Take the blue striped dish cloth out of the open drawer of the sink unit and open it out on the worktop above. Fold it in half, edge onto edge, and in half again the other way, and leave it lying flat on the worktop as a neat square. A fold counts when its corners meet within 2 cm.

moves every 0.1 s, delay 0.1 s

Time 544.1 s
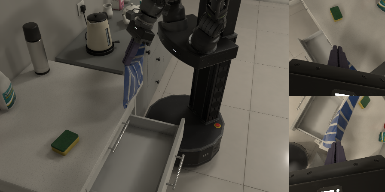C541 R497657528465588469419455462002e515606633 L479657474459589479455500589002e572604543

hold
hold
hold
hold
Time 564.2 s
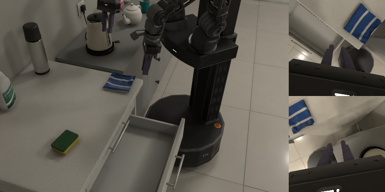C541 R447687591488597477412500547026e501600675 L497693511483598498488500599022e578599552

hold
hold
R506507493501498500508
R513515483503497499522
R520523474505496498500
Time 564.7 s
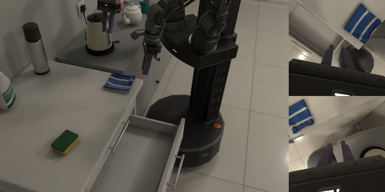C541 R449689588489597478411500546026e500601671 L497693511483598498488500599022e578599552

R524528469506495497534
R526531467506495497500
R526531467505494498530
R525531467505494498500
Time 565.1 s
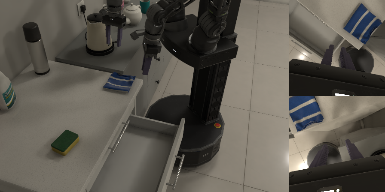C541 R459702575494599487408500539061e494607655 L497693511483598498488500599022e578599552

R524531468505495498515
R518529473505496498500
R512527478504497498500
R508526481503499499500
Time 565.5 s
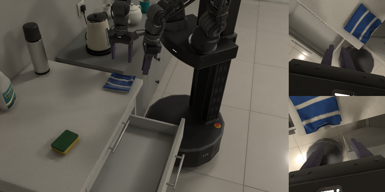C541 R468716561498600495405500532080e491616638 L497693511483598498488500599022e578599552

R505523483503499499500
R503516487502499499500
R501509492
R500504493500500500500
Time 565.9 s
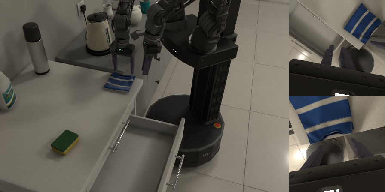C541 R470725554500600500405500531080e490624629 L497693511483598498488500599022e578599552

R499502493
R498501493
R498500494
R499500497
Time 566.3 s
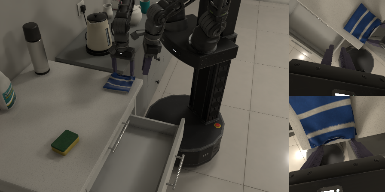C541 R470726551500600500405500531080e490627626 L497693511483598498488500599022e578599552

hold
R500499501
hold
R500498502
R501491504
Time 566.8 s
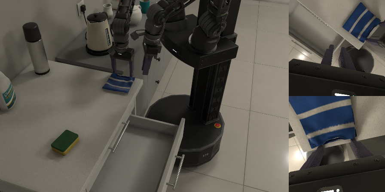C541 R469726550500600500405500531080e490627626 L497693511483598498488500599022e578599552

R502484504
R500482496
R497487487
R496496484
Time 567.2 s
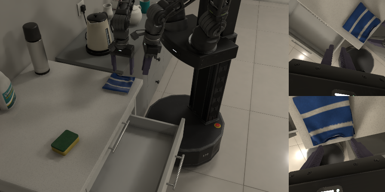C541 R469721550500600500405500531080e491625627 L497693511483598498488500599022e578599552

R496504486
R497508492
R499510498
R500510501
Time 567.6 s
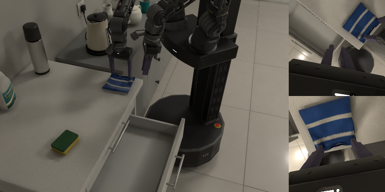C541 R468722543500600500405500531080e491632621 L497693511483598498488500599022e578599552

R500509502
R500505501
hold
hold
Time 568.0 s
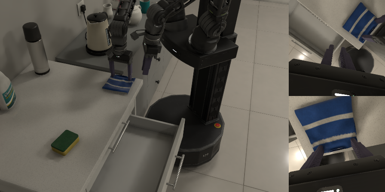C541 R467725543500600500405500531080e491633621 L497693511483598498488500599022e578599552

R501500502
hold
hold
R500490501
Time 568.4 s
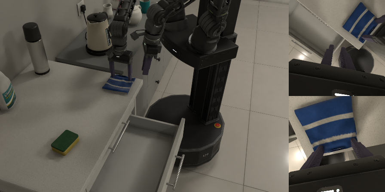C541 R468726543500600500405500531080e491633621 L497693511483598498488500599022e578599552

R501481503
R502476508498501501500
R502475513496501502500
R502475521493500503500e498468535
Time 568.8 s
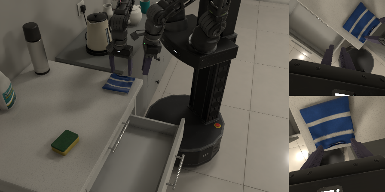C541 R468718545499600498405500532080e492628624 L497693511483598498488500599022e578599552

R503475528490500503500
R504476531490500503500
R505478530490500503500
R504483524492500502500
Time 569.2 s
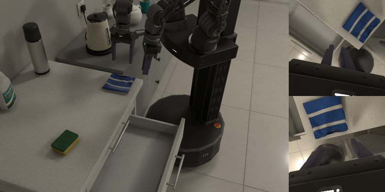C541 R469706558493598481405499532080e494609648 L497693511483599498488500599022e578599552

R502488517495500501500
R501494508
hold
hold
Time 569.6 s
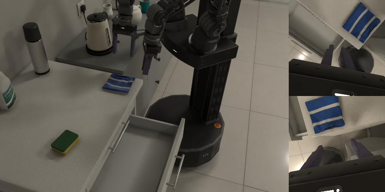C541 R470703562492597477405500532080e495606654 L497693511483598498488500599022e578599552

hold
hold
hold
hold
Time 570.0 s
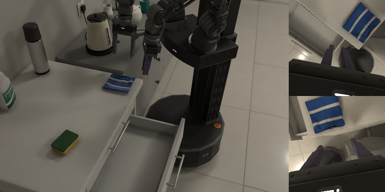C541 R470703562492597477405500532080e495606654 L497693511483598498488500599022e578599552

hold
hold
hold
hold
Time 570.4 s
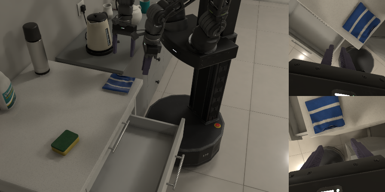C541 R470703562492597477405500532080e495606654 L497693511483598498488500599022e578599552

done
